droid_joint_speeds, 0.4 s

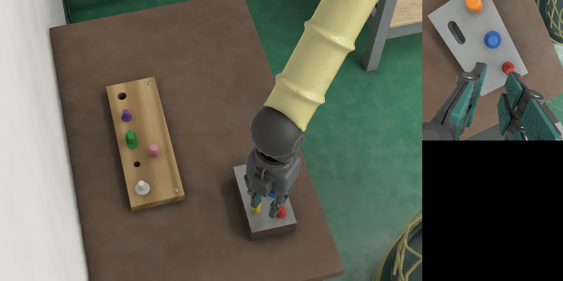R joints 142 -5 41 105 -30 -46 -6, 620 149 933, 0 0 -100, -90 44 0, 26. Torso joints 538. Camera 632 761 2097, 8 -53 -85, -99 -13 -2

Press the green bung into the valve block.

[-0.21, 0.19, -0.02, -0.29, -0.19, -0.24, -0.59, 0.77, -0.004]
